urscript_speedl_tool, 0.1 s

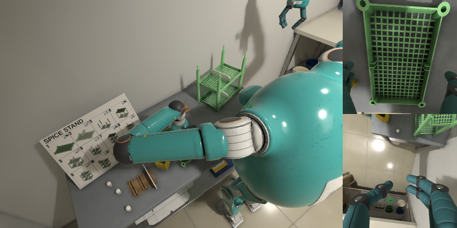R 534 506 957, 0 100 0, -71 0 70, 26, tips 0 -22 145, 12 21 146, -12 21 146. L -52 839 547, 0 100 0, 85 0 53, 126, tips 0 93 134, 12 -92 135, -12 -93 135. Base. Camera 883, -9 76 65, 99 12 0

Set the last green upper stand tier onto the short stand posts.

speedl(in_tool([0.000, 0.000, 0.000, 0.00, 0.00, 0.00]), a=5) # right
rq_move(201) # right
set_thumb([0.000, 0.000, 0.000]) # right
set_index([0.000, 0.000, 0.000]) # right
set_middle([0.000, 0.000, 0.000]) # right
speedl(in_tool([0.003, -0.008, 0.083, 0.00, 0.00, 0.00]), a=5) # left
rq_move(0) # left
set_thumb([0.000, 0.000, 0.000]) # left
set_index([0.000, 0.012, 0.002]) # left
set_middle([0.000, 0.018, 0.018]) # left
set_base([0.000, 0.000, 0.00])
